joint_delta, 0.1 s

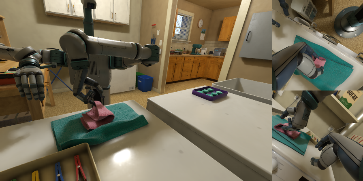R joints 114 69 74 135 39 44 -134, 506 -61 88, 39 26 -88, 73 49 47, 36, tips 15 22 122, 21 73 123, 4 73 123, -13 74 120, -27 75 108. L joints 107 38 88 102 -40 -126 29, 474 134 65, -4 71 -70, -21 68 70, 14, tips 14 -24 122, 15 -71 123, 6 -36 87, -8 -32 78, -18 -32 71. Torso joints 664. Camera 936 249 284, -93 8 -35, 6 100 5

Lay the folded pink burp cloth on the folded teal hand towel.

R500500500500500500500501t500499500i500500500m500500500l499499500 L502500503493506493498501t500500500i500499500m500500500r500500500l500500500
